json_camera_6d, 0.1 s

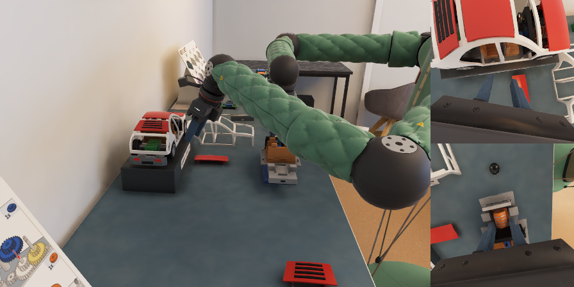R 196 -16 1120, 0 92 38, 100 4 -9, 30. L -63 -27 1046, -39 77 51, 44 -33 83, 36. Camera 1336, 1 -93 -38
{"right": {"position": [0.196, -0.016, 1.120], "rotation": [0.099, -0.382, 0.919, 0.995, 0.037, -0.092], "gripper": 0.030}, "left": {"position": [-0.063, -0.027, 1.046], "rotation": [-0.809, -0.549, 0.209, 0.442, -0.334, 0.833], "gripper": 0.036}}

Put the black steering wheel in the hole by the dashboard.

{"right": {"position": [0.196, -0.034, 1.113], "rotation": [0.099, -0.382, 0.919, 0.995, 0.037, -0.092], "gripper": 0.030}, "left": {"position": [-0.063, -0.027, 1.046], "rotation": [-0.809, -0.549, 0.209, 0.442, -0.334, 0.833], "gripper": 0.036}}
